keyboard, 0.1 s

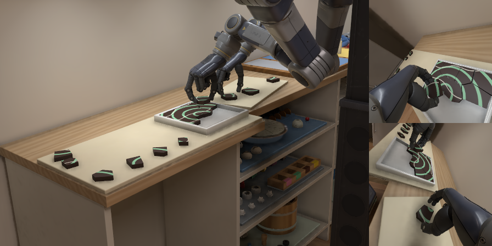R 144 487 1695, -2 100 -1, -92 -2 -39, 55, tips 15 12 124, 24 82 126, 7 82 126, -10 40 66, -21 39 60. L 39 441 1463, -1 100 -1, 96 2 29, 39, tips 15 -18 124, 24 -72 125, 7 -72 126, -10 -42 56, -22 -42 51. Base. Camera 532, -1 34 94, 100 4 0

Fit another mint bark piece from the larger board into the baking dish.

L> d5 w6 e4 x15
